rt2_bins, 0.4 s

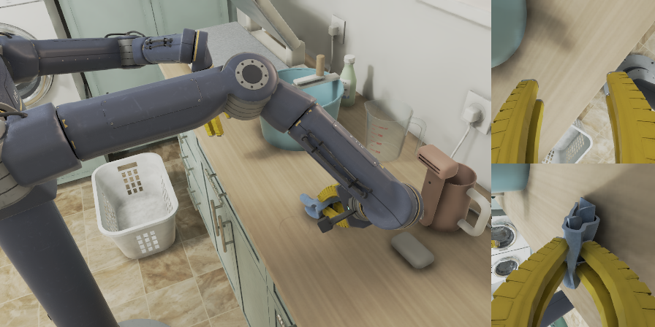R 639 -359 52, 5 78 -62, -4 -62 -78, 8. L 567 18 100, 16 -23 -96, -85 -53 -1, 78. Camera 161 -880 740, 36 69 -63, 86 -51 -7

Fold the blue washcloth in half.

0 126 105 117 114 129 128 241 128 128 128 128 128 128 75
